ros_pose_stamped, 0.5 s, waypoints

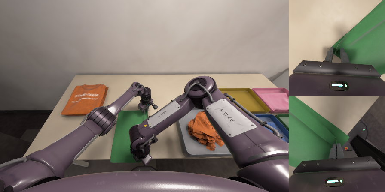R 247 14 25, 0 -1 -100, -74 -67 0, 2. L 563 -8 18, -1 0 -100, -67 74 1, 22. Base. Head 0 50. Camera 133 1 724, 64 0 -77, 0 -100 0
right_pose: {position: {x: 0.2473, y: 0.0145, z: 0.0248}, orientation: {x: 0.914, y: -0.406, z: 0.002, w: 0.003}}
right_gripper: {position: 0.0022}
left_pose: {position: {x: 0.5632, y: -0.0083, z: 0.0180}, orientation: {x: 0.357, y: -0.934, z: -0.002, w: 0.002}}
left_gripper: {position: 0.0224}
base: {forward: 0.0000, left: 0.0000, turn_left: 0.000}
head: {pan: 0.001, tilt: 0.874}

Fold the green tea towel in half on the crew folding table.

right_pose: {position: {x: 0.2474, y: 0.0143, z: 0.0248}, orientation: {x: 0.914, y: -0.407, z: 0.001, w: 0.003}}
right_gripper: {position: 0.0000}
left_pose: {position: {x: 0.5781, y: -0.0228, z: 0.0240}, orientation: {x: 0.357, y: -0.934, z: -0.002, w: 0.001}}
left_gripper: {position: 0.0239}
base: {forward: 0.0000, left: 0.0002, turn_left: 0.000}
